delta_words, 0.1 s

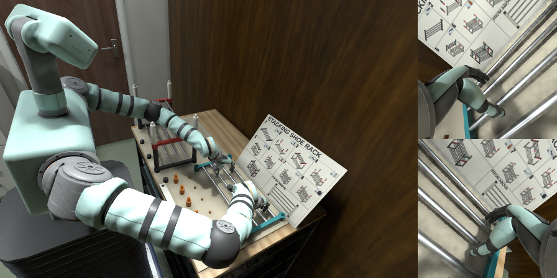R 236 742 525, 0 100 0, 88 0 48, 69, tips 13 -2 105, 20 80 106, 6 80 105. L 124 740 733, 1 100 0, -88 0 -47, 68, tips 12 1 105, 20 -79 105, 5 -80 105. Base. Camera 783, 4 60 80, 100 -7 0

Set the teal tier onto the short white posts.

R right 1 down 14 tipaway 0 close 1t500500500i500500500m500500500 L left 1 down 14 open 1t500501500i500500500m500500500 B500500500
